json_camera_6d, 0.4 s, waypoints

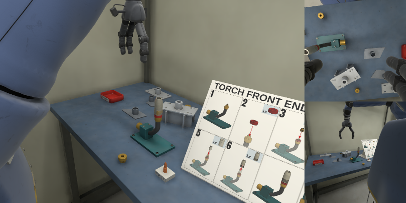R -67 -181 838, -2 91 41, -49 -36 79, 120, tips 0 -74 177, 15 68 178, -15 68 178. Camera 495, 2 -91 -41
{"arm": {"position": [-0.067, -0.181, 0.838], "rotation": [-0.869, 0.187, -0.458, -0.494, -0.363, 0.790], "gripper": 0.120, "thumb": [0.000, -0.074, 0.177], "index": [0.015, 0.068, 0.178], "middle": [-0.015, 0.068, 0.178]}}

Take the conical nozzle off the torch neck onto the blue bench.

{"arm": {"position": [-0.015, -0.141, 0.764], "rotation": [-0.869, 0.183, -0.459, -0.494, -0.365, 0.789], "gripper": 0.091, "thumb": [0.000, -0.061, 0.177], "index": [0.015, 0.049, 0.178], "middle": [-0.015, 0.049, 0.178]}}
